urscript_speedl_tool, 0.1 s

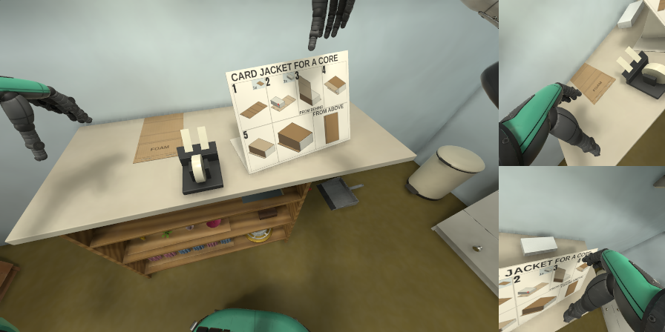R 160 117 510, 0 100 0, 44 0 90, 96, tips 15 -12 123, 21 106 124, 4 106 125, -13 107 122, -28 104 102. L -379 224 293, 0 100 0, -8 0 -100, 96, tips 15 12 123, 21 -106 124, 4 -106 125, -13 -107 122, -28 -104 102. Base. Camera 455, -1 74 67, 100 1 0

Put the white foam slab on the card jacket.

speedl(in_tool([0.000, 0.000, 0.000, 0.00, 0.00, 0.00]), a=5) # right
rq_move(0) # right
set_thumb([0.000, 0.000, 0.000]) # right
set_index([0.000, 0.000, 0.000]) # right
set_middle([0.000, 0.000, 0.000]) # right
set_ring([0.000, 0.000, 0.000]) # right
set_little([0.000, 0.000, 0.000]) # right
speedl(in_tool([0.000, 0.000, 0.000, 0.00, 0.00, 0.00]), a=5) # left
rq_move(0) # left
set_thumb([0.000, 0.000, 0.000]) # left
set_index([0.000, 0.000, 0.000]) # left
set_middle([0.000, 0.000, 0.000]) # left
set_ring([0.000, 0.000, 0.000]) # left
set_little([0.000, 0.000, 0.000]) # left
set_base([0.049, -0.006, -0.01])
